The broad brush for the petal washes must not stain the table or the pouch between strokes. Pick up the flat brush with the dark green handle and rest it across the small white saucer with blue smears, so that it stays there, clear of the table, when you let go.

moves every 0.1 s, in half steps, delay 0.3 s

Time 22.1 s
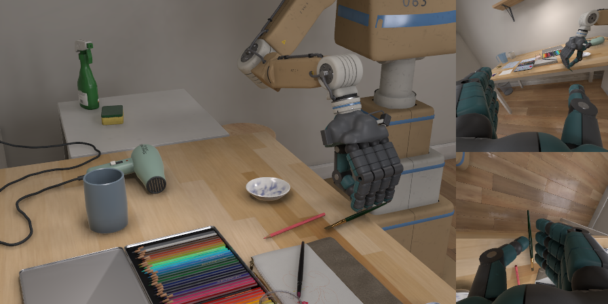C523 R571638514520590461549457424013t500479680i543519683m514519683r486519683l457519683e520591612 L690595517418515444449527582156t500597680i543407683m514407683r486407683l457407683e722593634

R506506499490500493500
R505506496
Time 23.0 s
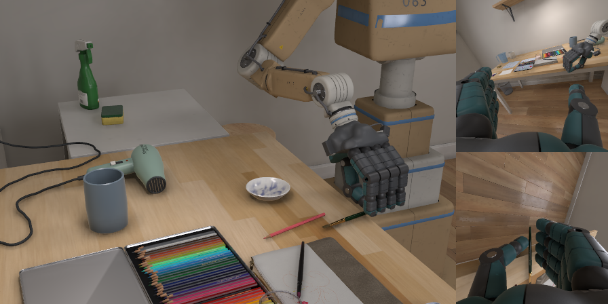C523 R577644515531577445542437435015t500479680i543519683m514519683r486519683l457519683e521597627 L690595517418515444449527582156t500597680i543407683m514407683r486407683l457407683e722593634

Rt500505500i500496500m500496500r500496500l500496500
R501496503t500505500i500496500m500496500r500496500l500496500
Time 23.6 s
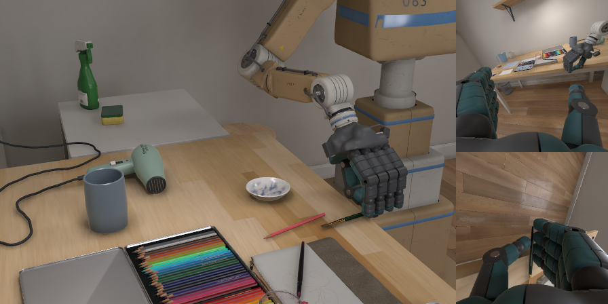C523 R577644515531577445542437435002t500485681i543513684m514513684r486513684l457513684e521597627 L690595517418515444449527582156t500597680i543407683m514407683r486407683l457407683e722593634

Rt500507498i500498499m500498499r500498499l500498499
hold
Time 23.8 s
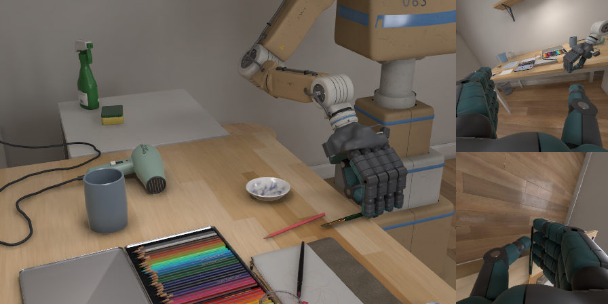C523 R577644515531577445542437435003t500484681i543513684m514513684r486513684l457513684e521597627 L690595517418515444449527582156t500597680i543407683m514407683r486407683l457407683e722593634

Rt500501500i500499500m500499500r500499500l500499500
Rt500498500i500501500m500501500r500501500l500501500
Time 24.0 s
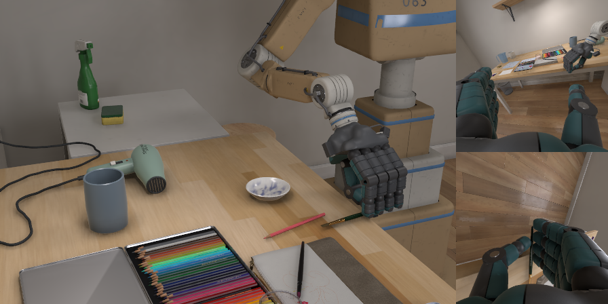C523 R577644515531577445542437435002t500484680i543513684m514513684r486513684l457513684e522597627 L690595517418515444449527582156t500597680i543407683m514407683r486407683l457407683e722593634

Rt500497500i500502500m500502500r500502500l500502500
Rt500497500i500502500m500502500r500502500l500502500
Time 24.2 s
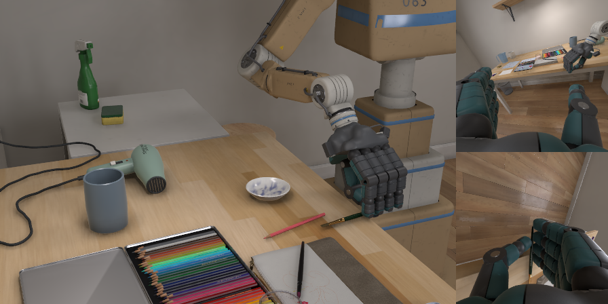C523 R577644515531578445542437435002t500485680i543513683m514513683r486513683l457513683e522597627 L690595517418515444449527582156t500597680i543407683m514407683r486407683l457407683e722593634

hold
Ri500501500m500501500r500501500l500501500
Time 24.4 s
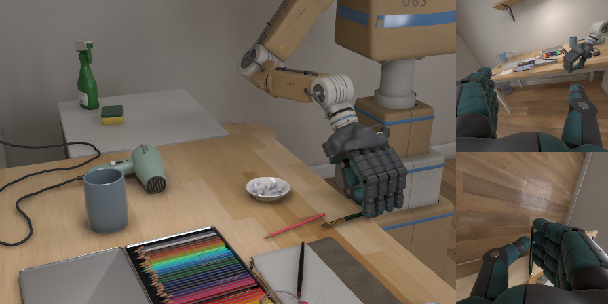C523 R577644515531578445542437435004t500484681i543513684m514513684r486513684l457513684e521597627 L690595517418515444449527582156t500597680i543407683m514407683r486407683l457407683e722593634

R502498501
R503500499t500503500i500497500m500497500r500497500l500497500
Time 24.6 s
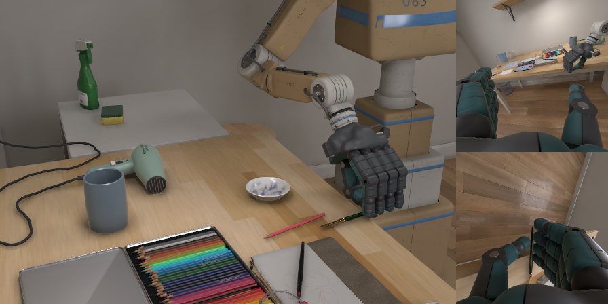C523 R577644515531578445542437435006t500483681i543514684m514514684r486514684l457514684e521597627 L690595517418515444449527582156t500597680i543407683m514407683r486407683l457407683e722593634

Rt500506500i500495500m500495500r500495500l500495500
Ri500495500m500495500r500495500l500495500
Rt500501500i500494500m500499500r500498500l500500499
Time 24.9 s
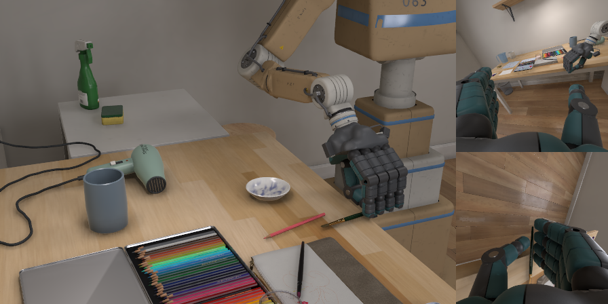C523 R577645515531578445542437435007t500482681i543515684m514515684r486515684l457515684e522597627 L690595517418515444449527582156t500597680i543407683m514407683r486407683l457407683e722593634

Rt500503498i500499499m500499499r500499499l500499499
Rt500506496i500498498m500498498r500498498l500498498
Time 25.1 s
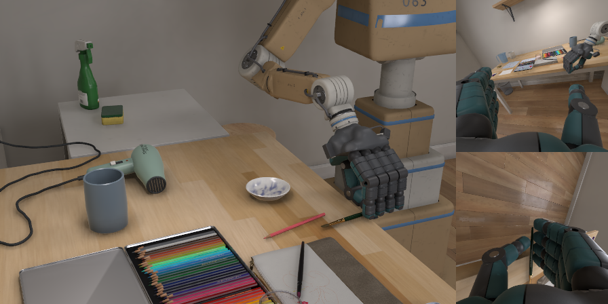C523 R578645515531578445542437435004t500483681i543513684m514513684r486513684l457513684e522597627 L690595517418515444449527582156t500597680i543407683m514407683r486407683l457407683e722593634

Rt500509496i500497498m500497498r500497498l500497498
Rt500507497
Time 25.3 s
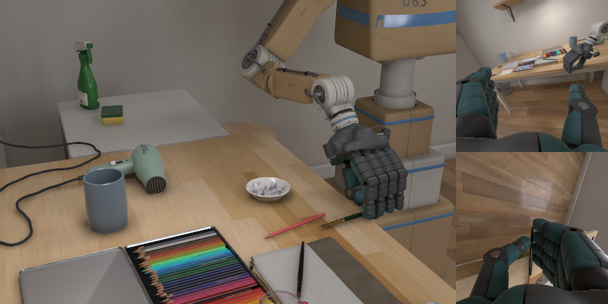C523 R578645515531577445542437435002t500484681i543512684m514512684r486512684l457512684e522597627 L690595517418515444449527582156t500597680i543407683m514407683r486407683l457407683e722593634

Rm500496499r500496499l500496499
hold
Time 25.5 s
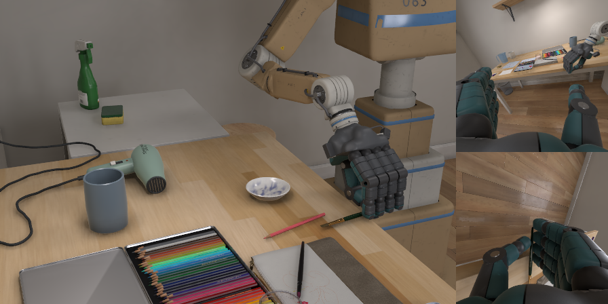C523 R578645515531577445542437435002t500485680i543512684m514512684r486512684l457512684e522597627 L690595517418515444449527582156t500597680i543407683m514407683r486407683l457407683e722593634

hold
hold
Rt500503499i500498499m500498499r500498499l500498499
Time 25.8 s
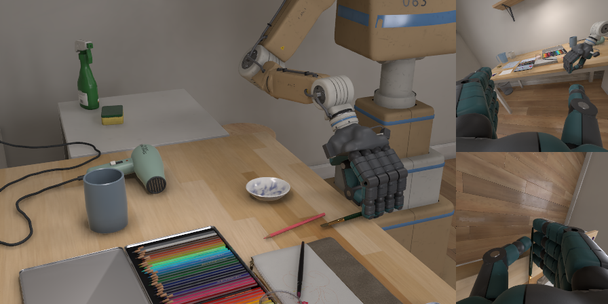C523 R578645515531578445542437435001t500485680i543512683m514512683r486512683l457512683e522597627 L690595517418515444449527582156t500597680i543407683m514407683r486407683l457407683e722593634

Rt500501500i500500499m500500499r500500499l500500499
Rt500499500i500501500m500501500r500501500l500501500
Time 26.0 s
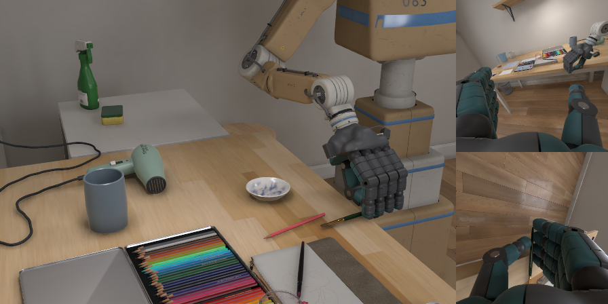C523 R578645515531577445542437435001t500485680i543512684m514512684r486512684l457512684e522597627 L690595517418515444449527582156t500597680i543407683m514407683r486407683l457407683e722593634

Rt500498500i500502500m500502500r500502500l500502500
R501494503
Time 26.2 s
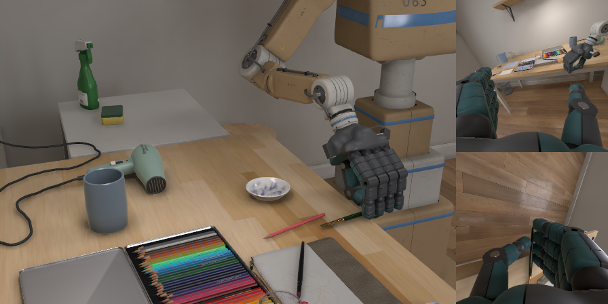C523 R578645515531577445542437435002t500485680i543512683m514512683r486512683l457512683e522597627 L690595517418515444449527582156t500597680i543407683m514407683r486407683l457407683e722593634

hold
R501494503i500495500r500495500l500495500
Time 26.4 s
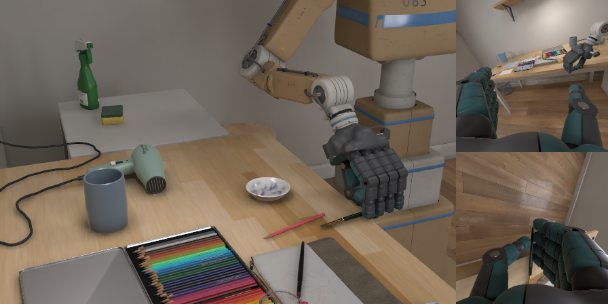C523 R578645515531578445542437435003t500484680i543513683m514513683r486513683l457513683e522597627 L690595517418515444449527582156t500597680i543407683m514407683r486407683l457407683e722593634

hold
hold
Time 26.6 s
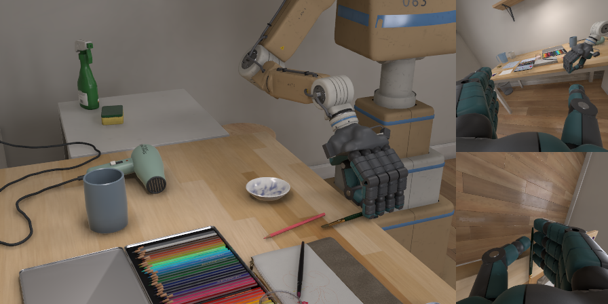C523 R578645515531578445542437435005t500483680i543514683m514514683r486514683l457514683e522597627 L690595517418515444449527582156t500597680i543407683m514407683r486407683l457407683e722593634

Rt500501500i500500499m500500499r500500499l500500499
Rt500504498i500499499m500500499r500500499l500500499
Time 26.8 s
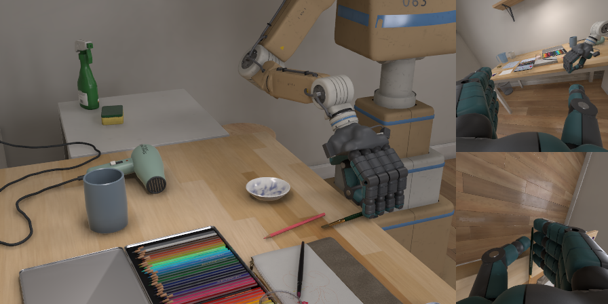C523 R578645515531578445542437435004t500483680i543512684m514512684r486512684l457512684e522597627 L690595517418515444449527582156t500597680i543407683m514407683r486407683l457407683e722593634

Rt500507497i500498499m500498499r500498499l500498499
Rt500508497i500497499l500497499
